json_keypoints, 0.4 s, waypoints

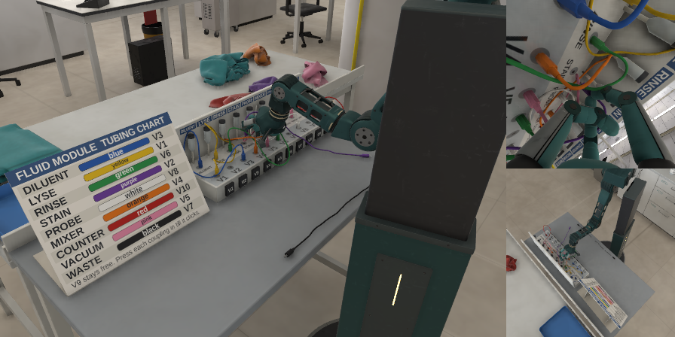R 198 554 998, 27 80 -54, 9 54 84, 15, tips 0 30 105, 8 5 150, -6 4 149. Base. Camera -898 16 1625, 76 36 -54, 43 -90 0
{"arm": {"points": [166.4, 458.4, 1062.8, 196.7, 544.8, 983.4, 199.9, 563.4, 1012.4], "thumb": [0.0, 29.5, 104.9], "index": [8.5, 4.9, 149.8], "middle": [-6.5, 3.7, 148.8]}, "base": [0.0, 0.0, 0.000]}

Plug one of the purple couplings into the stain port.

{"arm": {"points": [158.6, 436.5, 1049.7, 189.7, 526.8, 976.4, 191.5, 537.6, 993.2], "index": [-0.9, -0.3, 144.1], "middle": [4.5, -3.1, 141.1]}}
